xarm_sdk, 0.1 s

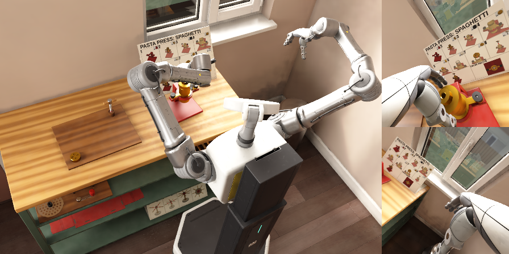R 384 -545 347, 0 0 -100, 100 0 0, 104, tips 9 -10 133, 25 112 135, 7 113 135, -11 113 131. L 556 -28 210, -1 -1 -100, -96 -28 1, 80, tips 11 -3 134, 26 -99 135, 7 -99 136, -11 -43 71. Base. Camera -575 711 1554, 51 -36 -78, -51 -86 6
right.set_servo_cartesian([383.9, -545.0, 347.3, -179.9, -0.1, 90.0])
right.set_gripper_position(850)
right.move_thumb(8.8, -9.9, 133.1)
right.move_index(24.9, 112.2, 134.9)
right.move_middle(6.5, 112.7, 135.3)
right.move_ring(-11.4, 113.1, 131.4)
left.set_servo_cartesian([556.4, -28.4, 210.4, 179.4, -0.5, -73.7])
left.set_gripper_position(654)
left.move_thumb(10.8, -2.9, 133.8)
left.move_index(25.7, -98.8, 135.5)
left.move_middle(6.6, -99.1, 135.6)
left.move_ring(-10.8, -43.1, 71.2)
base.move(0.0, 0.0, 0.0)

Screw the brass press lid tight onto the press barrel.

right.set_servo_cartesian([384.1, -544.6, 347.4, -179.9, -0.1, 90.0])
left.set_servo_cartesian([556.8, -28.5, 210.7, 180.1, 0.2, -48.9])
left.set_gripper_position(658)
left.move_thumb(10.9, -2.4, 133.8)
left.move_index(25.7, -99.3, 135.5)
left.move_middle(7.1, -98.6, 135.6)
left.move_ring(-10.8, -43.1, 71.3)
base.move(0.0, 0.1, 0.0)
